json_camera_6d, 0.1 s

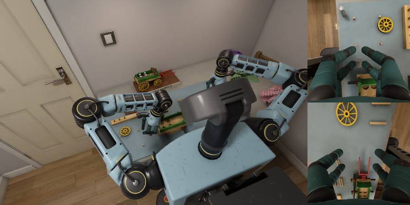R 353 -55 884, 8 67 74, 35 67 -65, 64, tips 19 -40 131, 19 41 131, -19 40 131, -19 -40 131. L -35 144 804, -34 71 62, -26 -70 66, 10, tips 19 13 131, 19 -13 131, -19 -14 132, -19 14 132. Base. Camera 1629, -8 -67 -74
{"right": {"position": [0.353, -0.055, 0.884], "rotation": [0.933, -0.312, 0.180, 0.351, 0.671, -0.654], "gripper": 0.064, "thumb": [0.019, -0.040, 0.131], "index": [0.019, 0.041, 0.131], "middle": [-0.019, 0.040, 0.131], "ring": [-0.019, -0.040, 0.131]}, "left": {"position": [-0.035, 0.144, 0.804], "rotation": [-0.903, -0.067, -0.424, -0.260, -0.700, 0.665], "gripper": 0.010, "thumb": [0.019, 0.013, 0.131], "index": [0.019, -0.013, 0.131], "middle": [-0.019, -0.014, 0.132], "ring": [-0.019, 0.014, 0.132]}, "base": [0.000, 0.000, 0.000]}

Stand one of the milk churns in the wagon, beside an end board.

{"right": {"position": [0.353, -0.055, 0.884], "rotation": [0.933, -0.312, 0.180, 0.351, 0.671, -0.654], "gripper": 0.064, "thumb": [0.019, -0.041, 0.131], "index": [0.019, 0.041, 0.131], "middle": [-0.019, 0.040, 0.131], "ring": [-0.019, -0.041, 0.131]}, "left": {"position": [-0.019, 0.120, 0.808], "rotation": [-0.928, -0.332, -0.172, 0.145, -0.744, 0.652], "gripper": 0.010, "thumb": [0.019, 0.013, 0.131], "index": [0.019, -0.013, 0.131], "middle": [-0.019, -0.009, 0.130], "ring": [-0.019, 0.009, 0.130]}, "base": [0.000, 0.000, 0.000]}
